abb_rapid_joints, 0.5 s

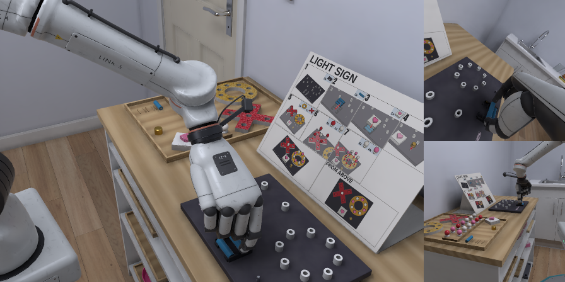R joints 27 2 121 -62 64 81, 430 -323 59, 0 0 -100, -16 -99 0, 26, tips 21 34 177, 21 100 178, 9 63 91, -14 60 82, -31 59 74. Torso joints 386. Base. Camera 51 -742 639, 51 67 -54, 79 -61 0
MoveAbsJ [26.8,1.6,121.1,-62.4,63.8,81.3], vmax, fine, tool0;
g_MoveTo 26.1;
Set_thumb [21.2,34.1,176.6];
Set_index [21.2,100.3,177.8];
Set_middle [8.7,62.7,91.3];
Set_ring [-13.8,59.6,82.1];
Set_little [-30.7,58.9,74.2];
Set_torso [385.8];
Set_base [0.0,0.0,0.0];

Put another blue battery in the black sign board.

MoveAbsJ [26.8,1.7,121.4,-62.5,63.4,81.9], vmax, fine, tool0;
g_MoveTo 10.6;
Set_thumb [21.9,39.5,175.8];
Set_index [22.3,95.3,177.2];
Set_middle [8.7,62.2,92.0];
Set_ring [-13.9,59.1,82.2];
Set_little [-30.2,58.5,74.5];
Set_base [0.0,-0.1,0.0];
